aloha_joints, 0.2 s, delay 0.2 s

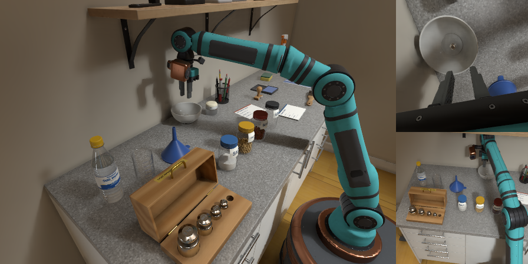R joints -19 22 60 -1 96 -71, 825 263 160, 3 0 -100, -100 0 -3, 30. Camera 213 925 530, 54 -65 -53, -78 -63 -1
[-0.335, 0.376, 1.053, -0.011, 1.679, -1.235, 0.27]

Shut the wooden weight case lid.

[-0.498, 0.266, 1.183, -0.076, 1.553, -1.073, 0.27]
